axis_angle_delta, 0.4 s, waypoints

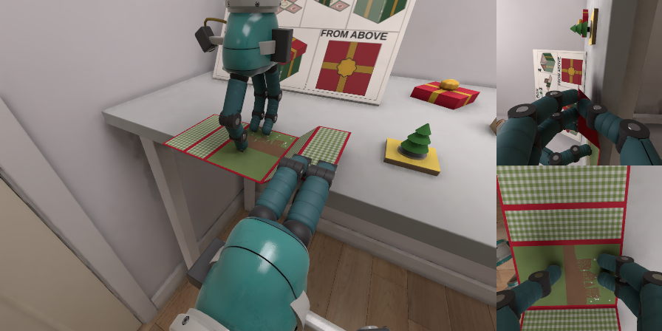R 465 45 17, 1 0 -100, 93 -37 1, 40, tips 0 -29 145, 12 28 146, -12 28 146. L 351 -29 28, 93 -38 0, 0 1 -100, 0, tips 0 6 145, 12 -8 146, -12 -6 147. Base. Head 8 38. Camera 187 12 171, 78 11 -62, 14 -99 0

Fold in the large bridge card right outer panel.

right position: 0.0 0.0 -0.2; rotation: -0.10 0.99 0.14 0.2; gripper: 4.1; thumb: 0.0 0.0 0.0; index: 0.0 0.1 0.1; middle: 0.0 0.1 0.1
left position: 0.3 0.8 0.6; rotation: -0.32 0.83 -0.45 0.1; thumb: 0.0 -1.4 -0.7; index: 0.0 1.0 -0.5; middle: 0.0 1.2 -0.5
base: 0.0 0.0 0.0
head: -0.1 -0.1
